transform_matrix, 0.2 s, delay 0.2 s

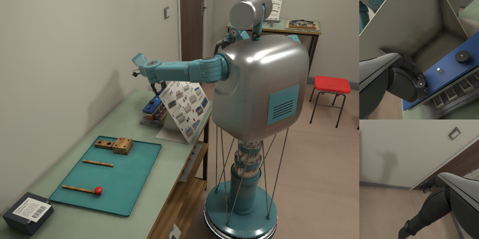R 516 -181 242, 0 0 -100, 100 0 0, 96, tips 15 -12 123, 21 106 124, 4 106 125. L 509 279 120, 1 -2 -100, 71 70 -1, 17, tips 16 -32 124, 24 -64 125, 6 -63 124. Base. Camera -796 865 898, 72 -40 -57, -50 -86 -3
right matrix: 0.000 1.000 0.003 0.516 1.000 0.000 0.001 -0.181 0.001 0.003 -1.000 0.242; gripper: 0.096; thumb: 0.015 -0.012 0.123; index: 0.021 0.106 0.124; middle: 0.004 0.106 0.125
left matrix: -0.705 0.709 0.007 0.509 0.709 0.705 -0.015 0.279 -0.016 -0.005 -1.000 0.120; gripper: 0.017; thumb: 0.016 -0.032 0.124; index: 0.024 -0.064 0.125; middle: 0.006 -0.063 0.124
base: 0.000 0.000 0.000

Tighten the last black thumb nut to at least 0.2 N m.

right matrix: 0.000 1.000 0.003 0.515 1.000 0.000 0.003 -0.181 0.003 0.003 -1.000 0.242
left matrix: -0.505 0.863 -0.002 0.507 0.863 0.505 0.000 0.278 0.001 -0.001 -1.000 0.121; gripper: 0.002; thumb: 0.014 -0.044 0.120; index: 0.023 -0.058 0.123; middle: 0.006 -0.058 0.122
